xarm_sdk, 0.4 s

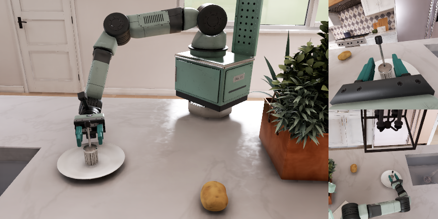R 597 27 80, 50 87 -6, 87 -50 0, 50. Camera 935 723 504, -62 -68 -40, -74 67 1
arm.set_servo_cartesian([596.7, 27.2, 80.4, -178.1, -86.8, 58.2])
arm.set_gripper_position(451)

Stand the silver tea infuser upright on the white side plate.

arm.set_servo_cartesian([579.8, -1.6, 90.5, -179.7, -86.8, 59.7])
